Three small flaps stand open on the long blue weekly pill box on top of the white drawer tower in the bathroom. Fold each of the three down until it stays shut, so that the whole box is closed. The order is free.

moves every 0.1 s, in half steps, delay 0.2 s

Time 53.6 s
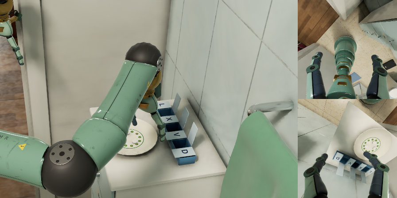C536 R509647428511599507426504568064t500459597i500533597e475621369 L421642484500600500587500450083t500550596i500451597e363621498

R545502531507518490500i500496500
R543504531507518490500i500495500
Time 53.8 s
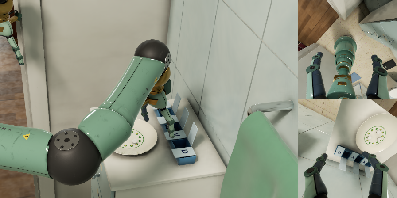C536 R515647431514599508432504573062t500458597i500531597e477619373 L421642484500600500587500450083t500550596i500451597e363621498

R540504527506518492500i500495500
R538504522506518492500i500495500e504480540
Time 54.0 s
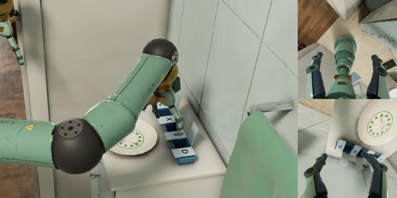C536 R520647435518598509437504577060t500458597i500529597e477617377 L421642484500600500587500450083t500550596i500451597e363621498

R534506517507518490500i500495500e502480532
R529502514507518490500i500495500
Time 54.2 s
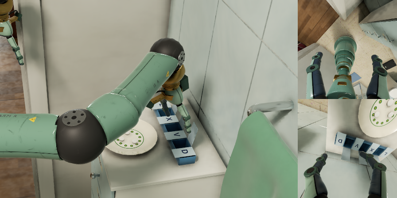C536 R525648438521597510442504582057t500458597i500526597e478616382 L421642484500600500587500451083t500550596i500451597e363621498

R527502513506518492500i500495500
R523504512506516492500i500495500
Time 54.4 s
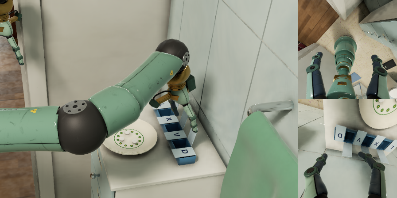C536 R529649440526596511448504586054t500458597i500523597e478613385 L421642484500600500587500451083t500550596i500451597e363621498

R520506510506516492500i500494500e501492525
R516504508506516492500i500494500
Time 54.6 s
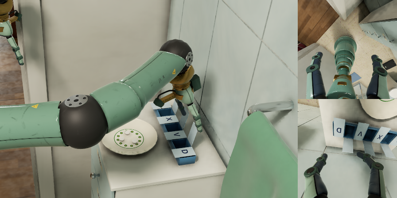C536 R532650442529595511454503589052t500458597i500521597e478613387 L421642484500600500587500451083t500550596i500451597e363621498

R512504508506516492500i500494500
R509506504506516492500i500494500
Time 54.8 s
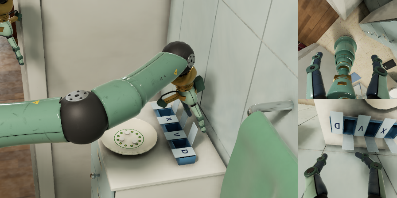C536 R535650443533594512460502592049t500458597i500518597e478612389 L421642484500600500587500451083t500550596i500451597e363621498

R507506504505514494500i500494500
R504506500504512493500i500494500
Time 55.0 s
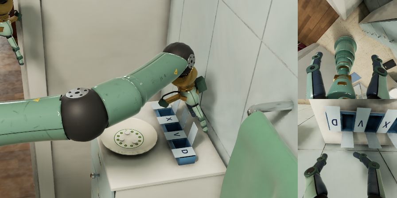C536 R536651444536593512466501594045t500458597i500514597e478612390 L421642484500600500587500450083t500550596i500451597e363621498

R503506499503510495500i500494500
R501506498i500494500
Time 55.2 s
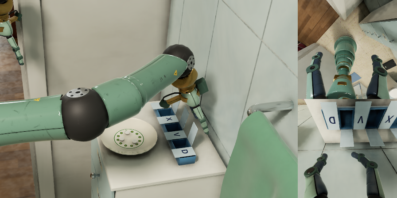C536 R538652444539591512471500596042t500458597i500511597e478612391 L421642484500600500587500451083t500550596i500451597e363621498

R502506501501502498500i500494500
R500504500t500505500i500497499
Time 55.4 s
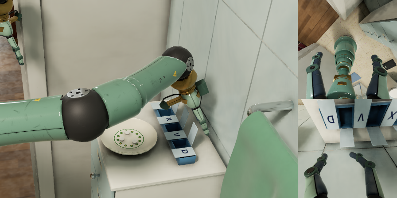C536 R538653444541591511474500596039t500458597i500508597e478612391 L421642484500600500587500450083t500550596i500451597e363621498

R497502501t500518499i500486492e499496511
Rt500510500i500497500e500492513
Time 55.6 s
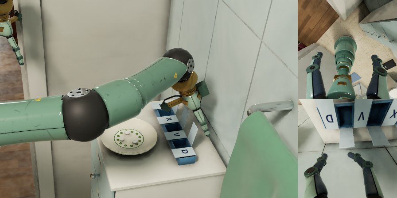C536 R539654444541590511474500597035t500458597i500505597e479613392 L421642484500600500587500450083t500550596i500451597e363621498

R496498500t500508500
Rt500504500i500504503
